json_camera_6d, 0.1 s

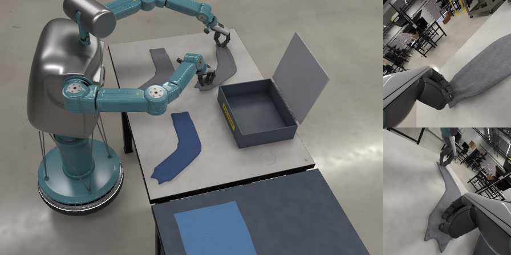R 62 -212 2019, -6 66 75, 73 -48 48, 12, tips 15 35 124, 21 61 125, 4 63 125. L 152 -431 2223, -6 66 75, -98 11 -18, 0, tips 16 -43 120, 21 -57 124, 4 -59 123. Base. Camera 1379, 6 -66 -75
{"right": {"position": [0.062, -0.212, 2.019], "rotation": [-0.677, -0.578, 0.457, 0.734, -0.476, 0.485], "gripper": 0.012, "thumb": [0.015, 0.035, 0.124], "index": [0.021, 0.061, 0.125], "middle": [0.004, 0.063, 0.125]}, "left": {"position": [0.152, -0.431, 2.223], "rotation": [0.203, 0.741, -0.640, -0.977, 0.111, -0.182], "gripper": 0.000, "thumb": [0.016, -0.043, 0.120], "index": [0.021, -0.057, 0.124], "middle": [0.004, -0.059, 0.123]}, "base": [0.000, 0.000, 0.000]}

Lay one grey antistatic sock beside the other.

{"right": {"position": [0.063, -0.213, 2.020], "rotation": [-0.677, -0.578, 0.457, 0.734, -0.476, 0.485], "gripper": 0.000, "thumb": [0.017, 0.052, 0.118], "index": [0.021, 0.053, 0.122], "middle": [0.004, 0.058, 0.123]}, "left": {"position": [0.152, -0.431, 2.222], "rotation": [0.203, 0.741, -0.640, -0.977, 0.110, -0.182], "gripper": 0.000, "thumb": [0.017, -0.052, 0.117], "index": [0.020, -0.049, 0.120], "middle": [0.004, -0.056, 0.122]}, "base": [0.000, 0.000, 0.000]}
